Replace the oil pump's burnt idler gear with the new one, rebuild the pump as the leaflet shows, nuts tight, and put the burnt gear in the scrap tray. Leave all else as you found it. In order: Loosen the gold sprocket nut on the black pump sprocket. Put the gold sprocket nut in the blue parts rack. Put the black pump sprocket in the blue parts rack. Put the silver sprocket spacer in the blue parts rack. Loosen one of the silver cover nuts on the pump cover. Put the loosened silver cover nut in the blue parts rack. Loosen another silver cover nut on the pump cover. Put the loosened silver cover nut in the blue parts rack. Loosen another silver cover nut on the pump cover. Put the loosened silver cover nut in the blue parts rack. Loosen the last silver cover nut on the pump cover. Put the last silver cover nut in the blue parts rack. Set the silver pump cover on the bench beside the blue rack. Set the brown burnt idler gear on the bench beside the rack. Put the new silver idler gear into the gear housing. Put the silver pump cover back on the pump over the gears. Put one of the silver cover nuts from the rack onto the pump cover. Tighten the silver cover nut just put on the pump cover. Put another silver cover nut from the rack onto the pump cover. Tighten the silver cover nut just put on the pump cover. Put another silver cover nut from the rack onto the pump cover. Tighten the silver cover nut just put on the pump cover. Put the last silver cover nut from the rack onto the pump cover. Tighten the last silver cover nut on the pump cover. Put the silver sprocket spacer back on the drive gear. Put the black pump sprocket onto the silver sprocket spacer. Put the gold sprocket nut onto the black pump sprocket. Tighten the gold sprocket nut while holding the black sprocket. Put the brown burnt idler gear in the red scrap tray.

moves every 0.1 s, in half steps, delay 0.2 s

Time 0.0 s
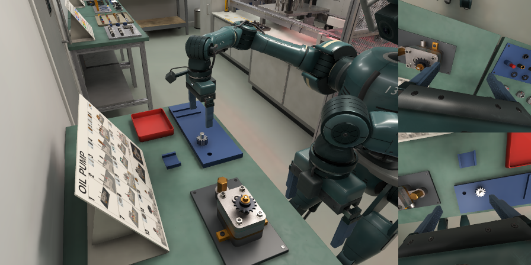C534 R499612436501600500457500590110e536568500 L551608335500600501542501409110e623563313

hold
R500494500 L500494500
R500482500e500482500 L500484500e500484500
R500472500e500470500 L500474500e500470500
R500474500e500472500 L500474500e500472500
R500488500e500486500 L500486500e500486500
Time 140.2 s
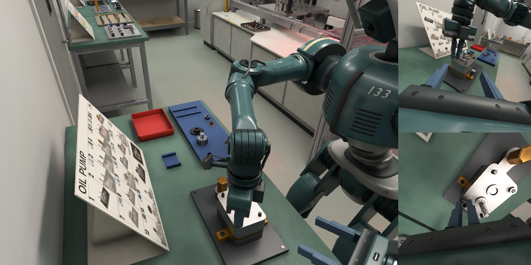C534 R521632353500600499516501599012e529576428 L553622337425514564565500576075e663586293

R499502503501388502500
R499502503501398502500
R499502503501416502510
R499502503500452500507
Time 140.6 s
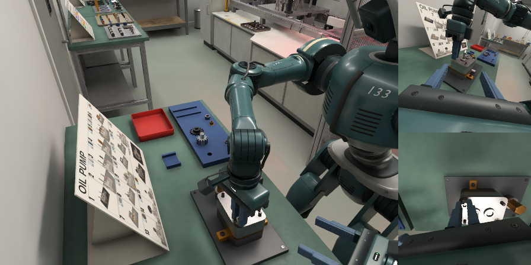C534 R521632353500600499435500576012e529577428 L553622337425514564565500576075e663586293

hold
hold
hold
hold
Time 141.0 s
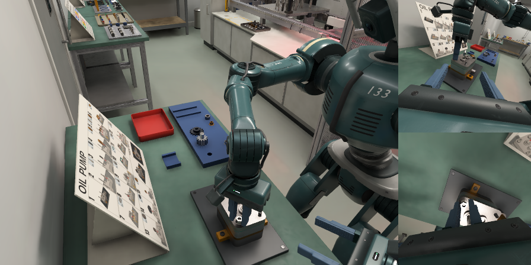C534 R520632354500600499415501553019e529578428 L553622337425514564565500576075e663586293

R500500500502548499500
R500500500502596499500
R500500500500612500500
R500500500500612500500
R500500500500612500500
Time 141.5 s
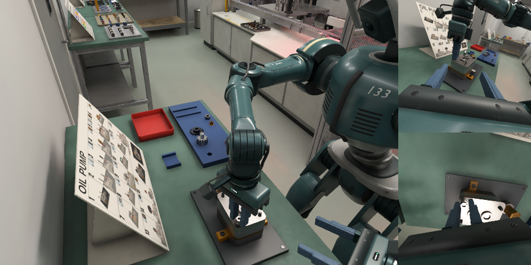C534 R520632354500600500439500580019e529578428 L553622337425514564565500576075e663586293

R500500500500612500500
R500498500499612498500e501486497
R500498500499612498500
R500500500502612499500
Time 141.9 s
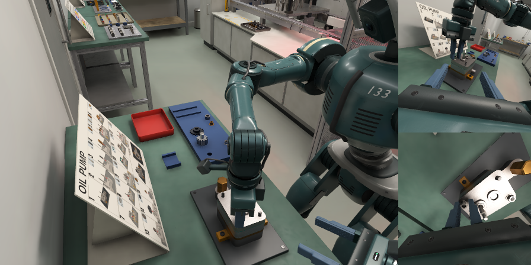C534 R521632354500600500520500598019e529577428 L553622337425514564565500576075e663586293

R500500500502612499500
R499500498500612500500
R502500499500612500500
R502500499500612500500
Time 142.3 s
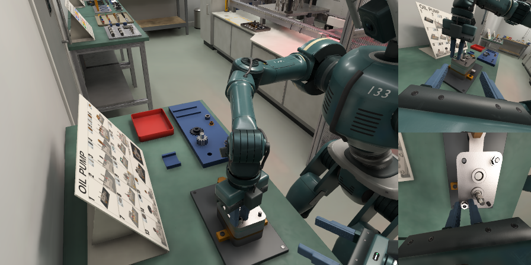C534 R520632354500600500588500547019e530575427 L553622337425514564565500576075e663586293

R500500500500612500500
R500500500500612500500
R500500500499612498500
R502500499499612498500
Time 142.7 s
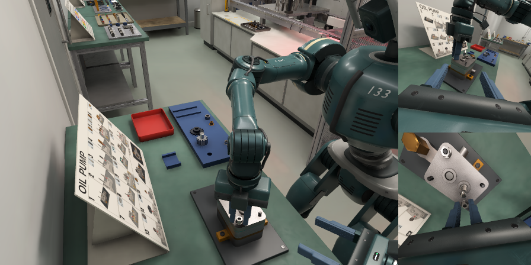C534 R520632354500600500593500464019e530573427 L553622337425514564565500576075e663586293

R500500500500612500500
R500500500502612499500e506484499
R500500500501610497500
R500500500500610500500
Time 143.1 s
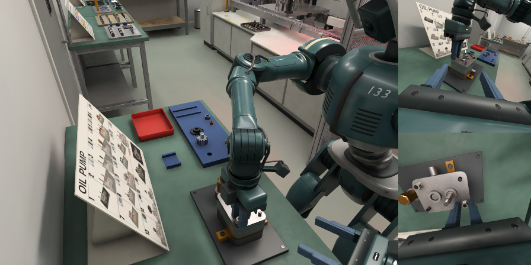C534 R520632354500600500533500406019e530572428 L553622337425514564565500576075e663586293

R500500500500612500500
R502498499500612500500
R500500500501606497500
R500500500501570497500
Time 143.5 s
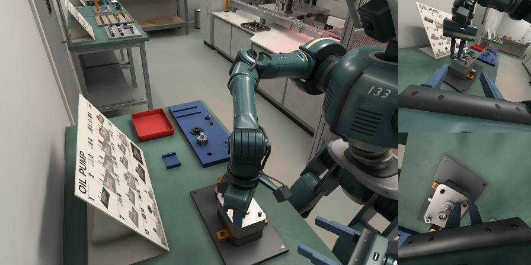C534 R520632354500600500450500413019e531569427 L553622337425514564565500576075e663586292

R500500500500532500487
R500500500
R498500501500502500500
hold
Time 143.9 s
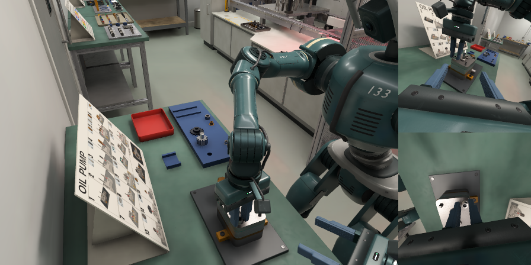C534 R521632354500600500412500452015e532567427 L553622337425514564565500576075e663586292

R500500500500492500500
R501500502500450500500
R501500502500406500500
R501500502501388502500
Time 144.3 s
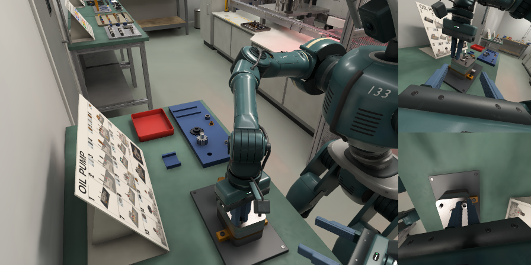C534 R520632353500600500413500451012e532567427 L553622337425514564565500576075e663586292

R498500501501384502500
R498500501500384500500
R498500501498384501500
R498500501498384501500
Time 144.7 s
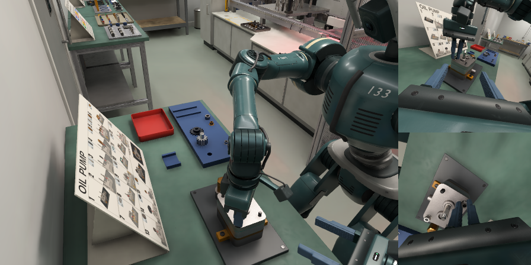C534 R521632353500600500474500403012e531570427 L553622337425514564565500576075e663586292

R498500501501384502500
R498500501499384503500
R498500501498384501500
R498500501500384500500
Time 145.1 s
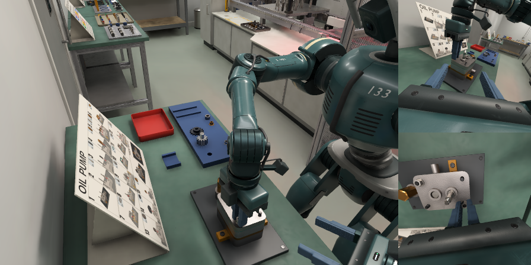C534 R521632353500600500559500419012e530572427 L553622337425514564565500576075e663586292

R498500501500384500500
R498500501498384501500
R498500501499384503500
R498500501501384502500
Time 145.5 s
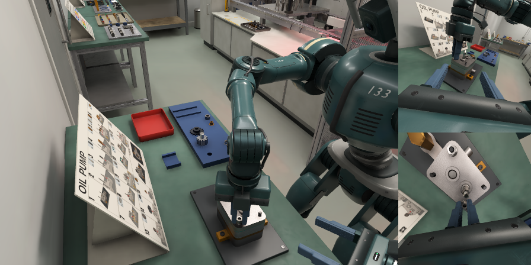C534 R521632353500600500600500496012e530574427 L553622337425514564565500576075e663586292

R499500503500384500500
R499500503500384500500
R499500503501384502500
R499500503499384503500
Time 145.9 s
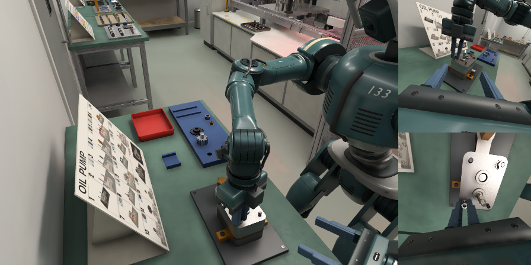C534 R520632353500600500566500575012e529576428 L553622337425514564565500576075e663586292

R499500503500384500500
R499500503500384500500
R499500503501384502500
R499500503501384502500
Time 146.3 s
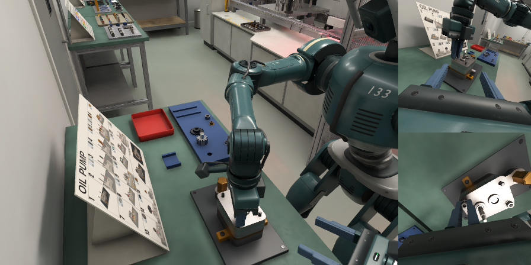C534 R520632353500600499483501599012e529577428 L553622337425514564565500576075e663586292

R499500503500392500500
R499500503500430500500
R499500503501472502500
R499494503
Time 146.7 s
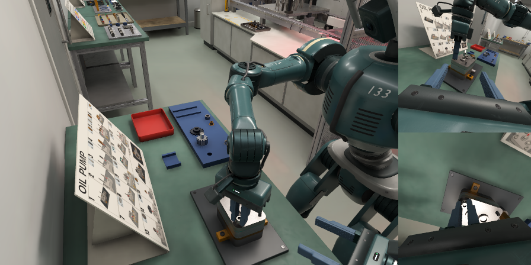C534 R521632353500600499414501550012e529578428 L553622337425514564565500576075e663586292

R499488503
R499490503502500499500
hold
hold
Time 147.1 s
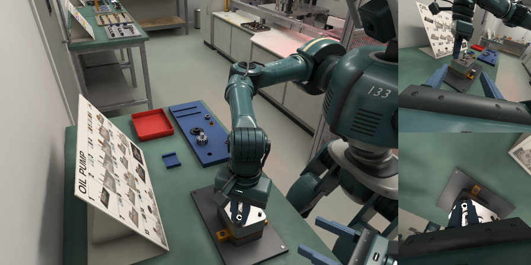C534 R521631353500600499408500539012e529577428 L553622337425514564565500576075e663586292

hold
hold
hold
R502500499
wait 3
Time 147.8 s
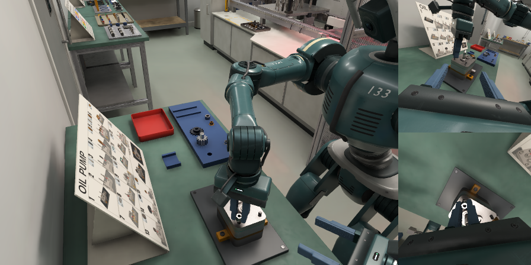C534 R521630354500600500408500539012e529577428 L553622337425514564565500576075e663586292

R500474500
R501450502
R501438506500504500500
R500442516500512500500
R496452548500536500500
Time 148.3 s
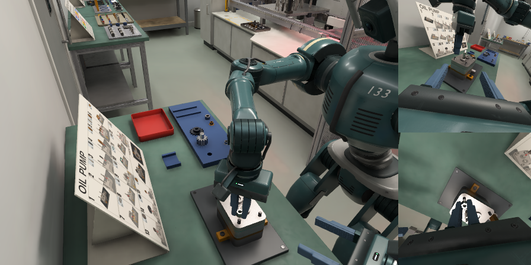C534 R521624354500600500408500539012e530574428 L553622337425514564565500576075e663586292

R496466584500560500500
R495478612499578498500e453476615
R496488625499590498500e460478627
R496496630501596497500e472484627
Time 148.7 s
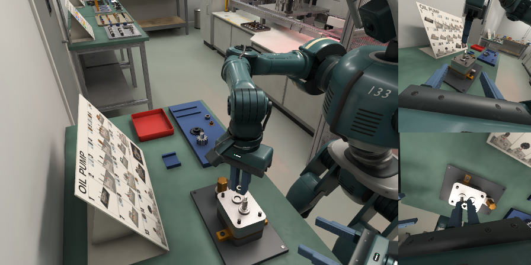C534 R520614364499600500421500562012e525568438 L553622337425514564565500576075e663586292

R496498630501596497500
R495504633502594499500
R495508633502594499500
R494512631501594497500
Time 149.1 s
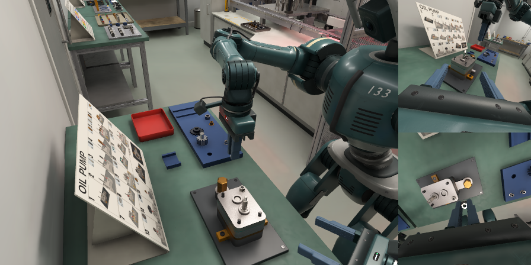C534 R520613393500600499481501598012e518564467 L553622337425514564565500576075e663585292

R494516631501594497500e531506627
R495524633502594499500e543512627
R498532629502592499500e551522618
R495544624502590499500
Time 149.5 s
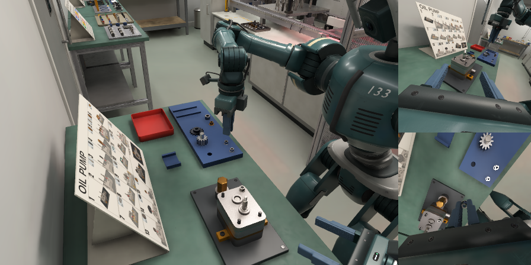C534 R519615422500600499550501586012e522565496 L553622337425514564565500576075e663586292

R495556619500586500500
R497576607500574500500
R498592588502560499500
R498592554502538499500
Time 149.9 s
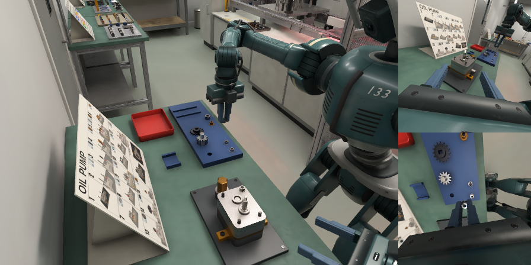C534 R519625449500600499594500535012e535573522 L553622337425514564565500576075e663586293

R498582526501518502500
R500560509501506502500
R499538503
R500522500
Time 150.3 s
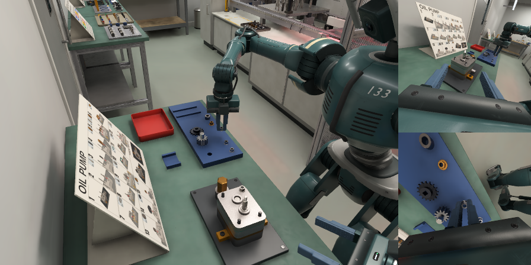C534 R519644462500600500600500503012e544582531 L553622337425514564565500576075e663586293

R500512500
R500506500
R500504500500500500510
R500502500500500500508
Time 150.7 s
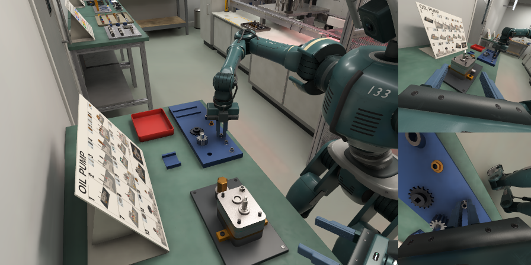C534 R519650462500600500600500503012e544583531 L553622337425514564565500576075e663586293

hold
hold
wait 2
R500474500500502500500
R500446496500506500500
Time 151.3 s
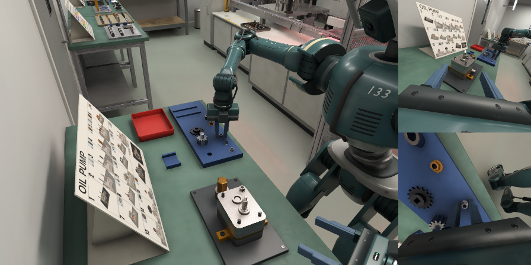C534 R519650462500600500600500503020e544583531 L553622337425514564565500576075e663586293

R502418474500520500500e485470485
R506402449499538498500
R508410418497560499500
R510430394497580499500
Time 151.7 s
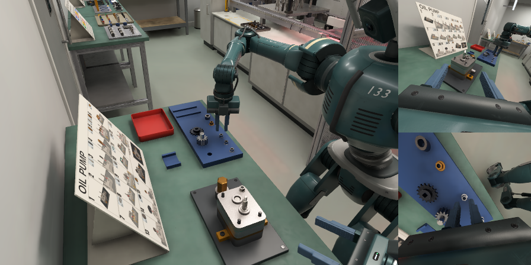C534 R519640460500600500600500496020e543580530 L553622337425514564565500576075e663586293

R511452380499592498500e431446394
R512466372497598499500e440446382
R513478370497602499500e451454378
R513488370497602499500e464462372
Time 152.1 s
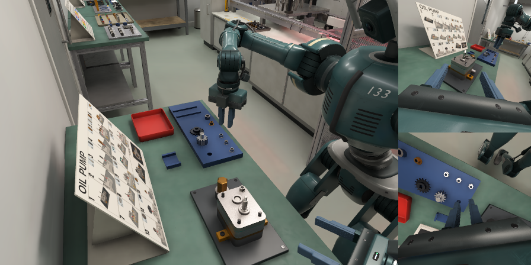C534 R521623438500600500582500442020e529569512 L553622337425514564565500576075e663586293

R514494367497604499500e476466369
R515500369497604499500e489474372
R511506371497604499500e499482370
R511514375497600499500e508490377
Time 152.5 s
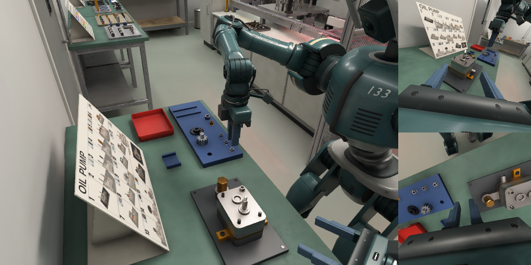C534 R523620410500600501516501401020e521560484 L553622337425514564565500576075e663586292

R510528401497578499500e511502403
R505540434497554499500
R501544468497528499500
R498542492
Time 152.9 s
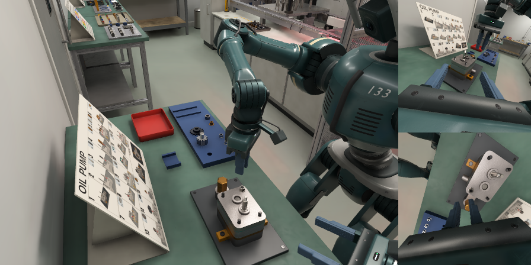C534 R526623384500600501448501415020e522557457 L553622337425514564565500576075e663586292

R497532499
R498520501
R500512500
R500508500500500500486
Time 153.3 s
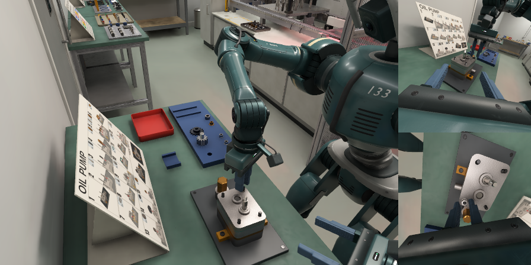C534 R526631380500600500438500422020e521561452 L553622337425514564565500576075e663586292

hold
hold
hold
hold
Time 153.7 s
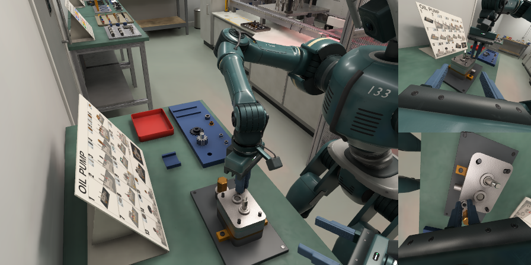C534 R526633380500600500438500422013e521562452 L553622337425514564565500576075e663586292

hold
R502500499501450502500
R504500500501402502500
R504500500500386500500
R504500500500382500500
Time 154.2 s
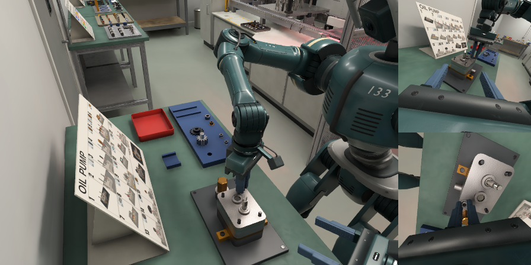C534 R526633380500600500451500413012e521563452 L553622337425514564565500576075e663586292

R504500500500384500500
R505500502500384500500
R504500503500384500500
R504500503501384502500
